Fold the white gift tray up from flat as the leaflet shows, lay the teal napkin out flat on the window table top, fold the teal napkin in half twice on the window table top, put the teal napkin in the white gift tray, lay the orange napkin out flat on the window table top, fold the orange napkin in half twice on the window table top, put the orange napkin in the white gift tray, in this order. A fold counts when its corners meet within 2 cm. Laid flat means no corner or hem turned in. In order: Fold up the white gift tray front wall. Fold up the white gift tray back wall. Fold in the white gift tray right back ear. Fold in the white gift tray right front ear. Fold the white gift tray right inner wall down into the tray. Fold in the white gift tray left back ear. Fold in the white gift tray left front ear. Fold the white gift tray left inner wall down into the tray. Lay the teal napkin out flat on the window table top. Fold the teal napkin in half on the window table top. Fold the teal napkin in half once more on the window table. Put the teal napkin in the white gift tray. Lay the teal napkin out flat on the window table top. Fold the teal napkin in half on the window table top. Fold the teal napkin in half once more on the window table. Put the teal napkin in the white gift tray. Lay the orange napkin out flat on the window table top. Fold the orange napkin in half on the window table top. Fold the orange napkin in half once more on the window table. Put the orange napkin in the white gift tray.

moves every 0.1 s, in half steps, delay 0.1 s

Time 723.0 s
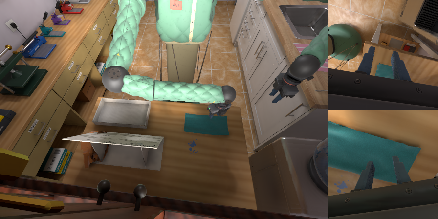C557 R563695364499600505595500532038e441613371 L631660369499600500492500400035e714577459

R553520476494536504500 L513486501498498499500
R553522476494536504500 L504494502498500499503
R546528478495534502500
R535534482497530503500 L499496502500500500497
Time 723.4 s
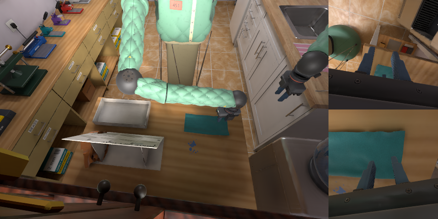C557 R575700358496600502600504505033e454617370 L635658368500600499492499400036e715572462

R524536488497524503500e550526509 L497496503
R518530492497518501503
R507518499498510499500
hold
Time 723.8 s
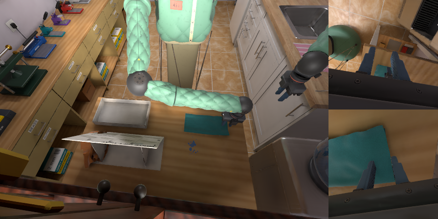C557 R581708354494600501599506487033e463622372 L635658368499600499492499400033e715572462

R499496502
R499496502500500500496
R499496502
hold
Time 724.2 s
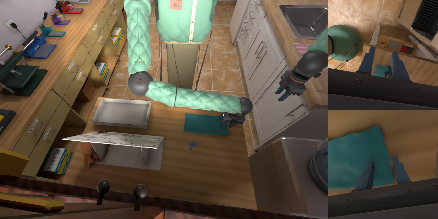C557 R582709354494600501599506485036e463623372 L635658368499600499492499400033e715572462

hold
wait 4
R497496503
hold
hold
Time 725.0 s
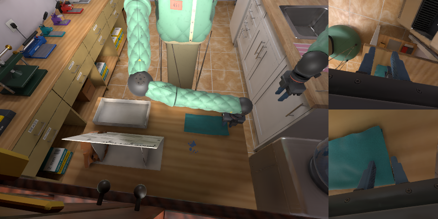C557 R582709354494600501599506485032e463623372 L635658368499600499492499400033e715572462

R499496502
hold
R499500502
R500506500
R500508500
R503508499
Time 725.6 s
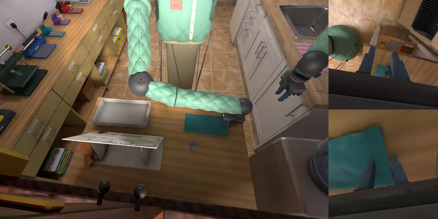C557 R582710354494600501599506485032e463624373 L635658368499600499492499400033e715572462

R503508499
R502508501
hold
hold
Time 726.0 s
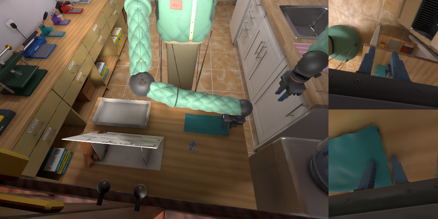C557 R583712354494600501599506485032e464625373 L635658368499600499492499400033e715572462

R497500503500500500496
R494500504500500500492
hold
R492500503500500500496
R492500503
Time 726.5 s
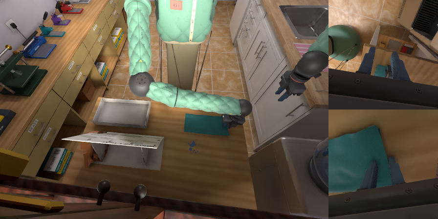C557 R582712354495600501599506485024e464625373 L635658368499600499492499400033e715572462

R492500503500500500496
R492500503
R493500501499500502496
R493500501
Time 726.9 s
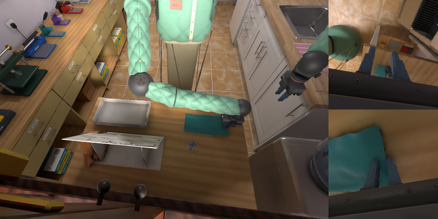C557 R581712354495600501599505485017e463625373 L635658368499600499492499400033e715572461

R492500503500500500496
R492500503
R492502503500500500497
R492502503
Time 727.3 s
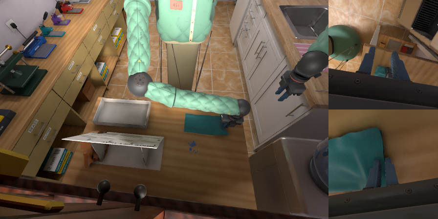C557 R580712354494600501599506485010e462625373 L635658368499600499492499400033e715572461

Re509500499
R492504503
R492504503
R492502503
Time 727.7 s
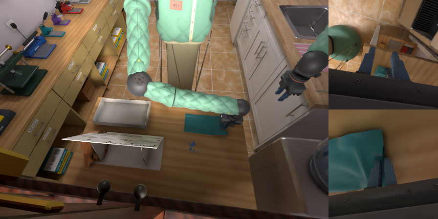C557 R580711354494600501599506485007e462624373 L635658368499600499492499400033e715573461

hold
hold
hold
R492496503
R488490504
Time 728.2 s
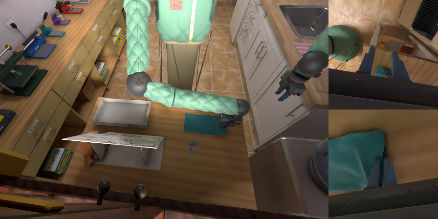C557 R579711354494600501599506485007e461624373 L635658368499600499492499400033e715573462

R486484503
R486478503500500500495
R488472504
R490472504
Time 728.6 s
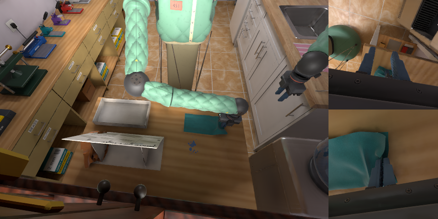C557 R577709355494600501599506485002e458623372 L635658368499600499492499400033e715572462

R490478504
R492484503
R495490502
hold
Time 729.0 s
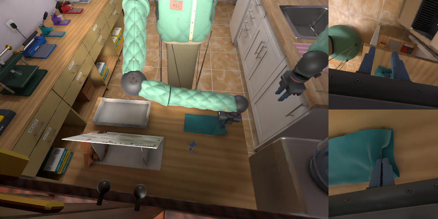C557 R575705355494600501599506485002e456621372 L635658368499600499492499400033e715572462

hold
hold
R501502503499500502500
R504506502500500504500
R508510501500500506500
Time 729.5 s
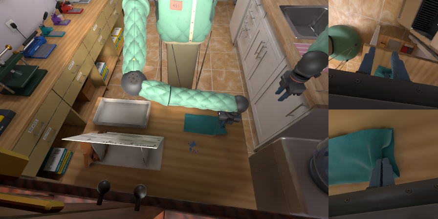C557 R575705355493600501599507485002e456621372 L635658368499600499492499400033e715572462

R513512501501500509500
R514514502500500511500
R510512502500500511500e549500502
R506510500
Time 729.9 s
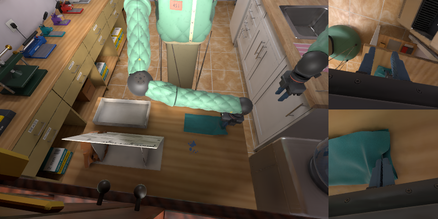C557 R578708355486599502598514485002e463622372 L635658368499600499492499400033e715572462

R504506502500500504514
R504502502501500503507
R506498500500500500511
R508498501500500500500
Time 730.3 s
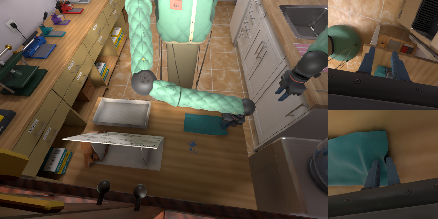C557 R580710354483599502597517485014e468621372 L635658368500600499492499400033e715572461

R508496501500500500509
R511496500
R513496499499500497506
R519492501499500493500
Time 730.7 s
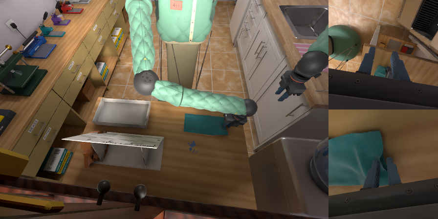C557 R582710354484599502597517485023e470622372 L635658368499600499492499400033e715572462

R520488504499500491508
R511484505499500491500
R502480505497500490509
R495480507497500490500
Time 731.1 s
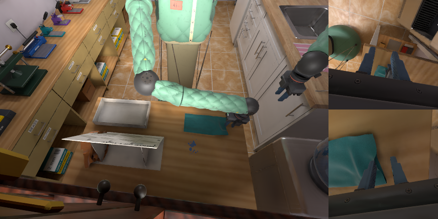C557 R586708354489599502598511485039e470622372 L635658368499600499492499400033e715572461

R491486507499500491508
R489492506e489500500
R484496507500500496507
R482498508
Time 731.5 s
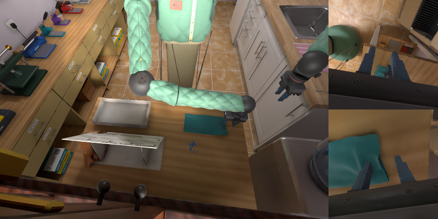C557 R584706355495600501599505485054e465622372 L635658368499600499492499400033e715572462

R483500506499500497504
R487498506499500497500
R490498504
R492498503
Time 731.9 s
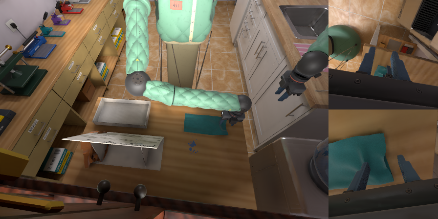C557 R581706356497600500599503485058e460622372 L635658368499600499492499400033e715572462

hold
hold
hold
R496500505
R493506506
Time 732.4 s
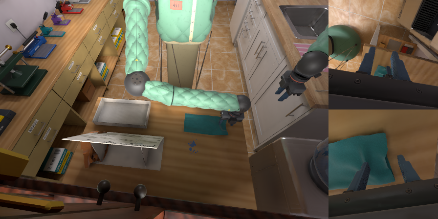C557 R580706356497600501599503485058e459622372 L635658368499600499492499400033e715572462

R491512505
R490514503
R490516503
R490516503
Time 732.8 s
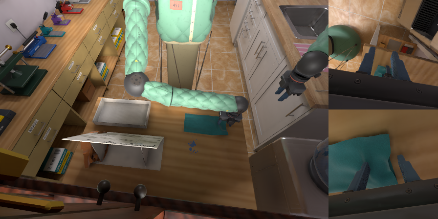C557 R579709357497600501599503485058e458624373 L635658368499600499492499400033e715572462

R492512503
R494508504
hold
hold
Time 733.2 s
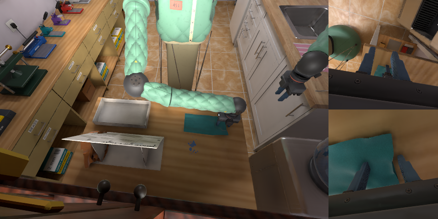C557 R578712357497600500599503485059e458626373 L635658368499600499492499400033e715572462

R497504503500500500496
hold
hold
hold
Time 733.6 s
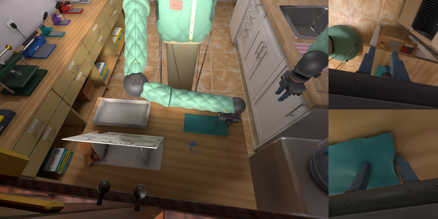C557 R578712357498600500599502485055e457626373 L635658368499600499492499400033e715572462

R494502504501500503495
R492502503e513498499
R492502503501500503496
R490502504
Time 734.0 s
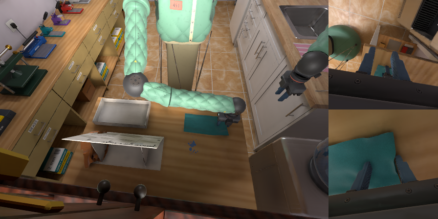C557 R578712357498600501599502485046e457625373 L635658368499600499492499400033e715572462

R488502504498500504495
hold
R490502503501500503495
R488504502
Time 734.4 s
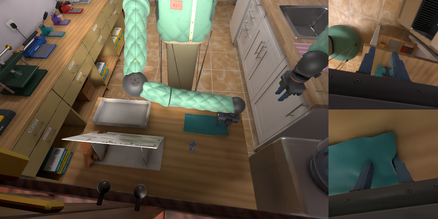C557 R577712357497600500599503485038e457625373 L635658368499600499492499400033e715572462

R488502502500500504495
R488502502
R490502503500500504495
R488502504
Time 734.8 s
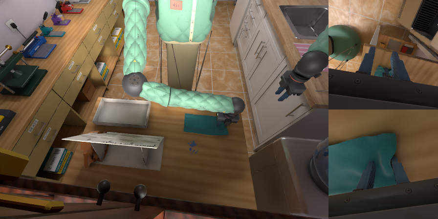C557 R576712357496600501599504485029e456625373 L635658368499600499492499400033e715572461

R488502504500500504496
hold
R490502504500500504494
R490504504500500506500
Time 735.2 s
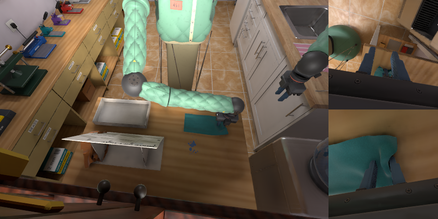C557 R575712357495600501599505485021e456625373 L635658368499600499492499400033e715572461

R490502504500500506496
R490502504501500507500
R490504503501498507495
R488504502501498507500
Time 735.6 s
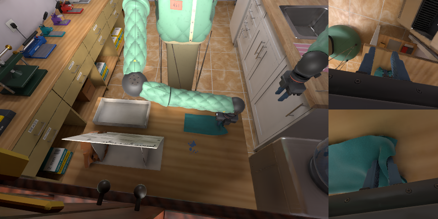C557 R574712357492600502598508485013e456624373 L635658368499600499492499400033e715572461

R488504502501500509496
R488504502500500511500
R490504503501500509496
R488504504
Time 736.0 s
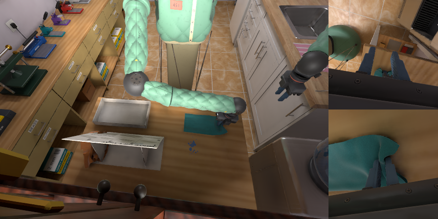C557 R573712358487599502598513485010e458623372 L635658368499600499492499400033e715572461

R488504504500500504495
R488504504498500504495
R490504504
hold
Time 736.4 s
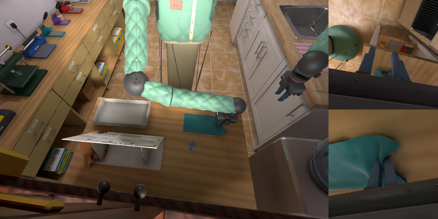C557 R572711358486599502598514485007e458623372 L635658368499600499492499400033e715573461

R492504503501500503500
hold
hold
hold
R492498503
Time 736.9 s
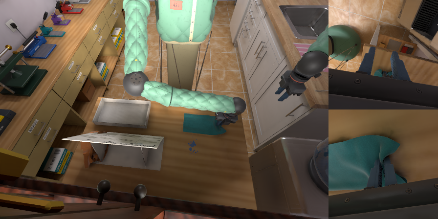C557 R572711358486599502598514485007e458623372 L635658368499600499492499400033e715572461

R490490504500500500500
R488480504499500497500
R488470504500500496500e491486494
R488468504500500496500
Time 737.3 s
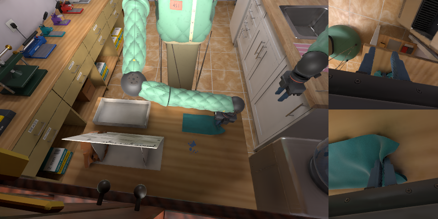C557 R570709358487599502598513485007e455622372 L635658368499600499492499400033e715572461

R490470503500500496500
R491474501499500497500
R493482501
R497490503
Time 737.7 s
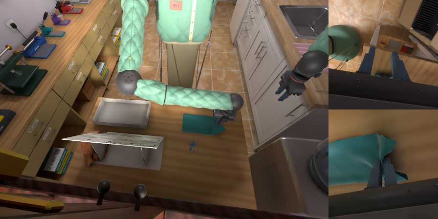C557 R568704358490599502598511485007e451619371 L635658368499600499492499400033e715572462

hold
hold
hold
R497498501499500497500
hold
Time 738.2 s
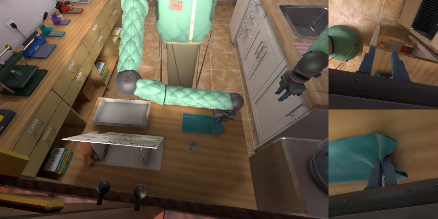C557 R568703358490599502598511485007e451619371 L635658368499600499492499400033e715572462

hold
hold
R490488504500500496500
R478480506499500491500
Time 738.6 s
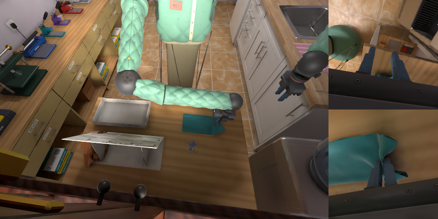C557 R567703358491600501598509485007e450619371 L635658368499600499492499400033e715572462

R467474508499500487500
R459470509498500484500
R459474509497500481500
R467484508497500480500e438506516
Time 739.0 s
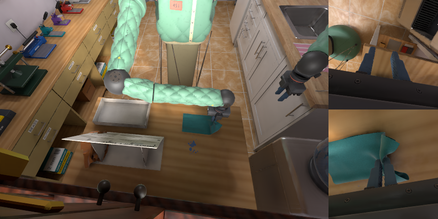C557 R560698359501600500599499485007e438618372 L635658368499600499492499400033e715572462

R468490509498500478500
R469490507498500478500
R467492508497500480500
R467494508497500480500
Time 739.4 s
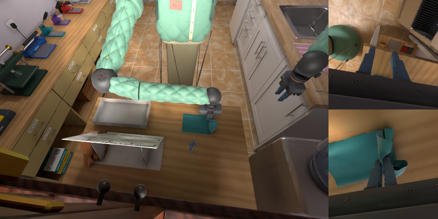C557 R554696361517599498597483485007e423620377 L635658368499600499492499400033e715572462

R466502510498500478500
R468506509496500477500
R468508509497500480500e445520534
R469510507497500480500
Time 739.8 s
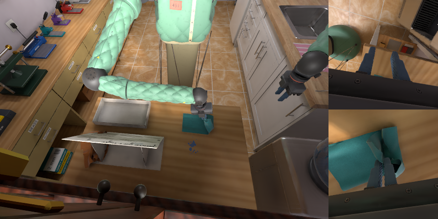C557 R547697362532595496594468486007e408625385 L635658368499600499492499400033e715572462

R470510505497500480500
R471512508498500478500
R471512508496500477500
R472516510496500479500
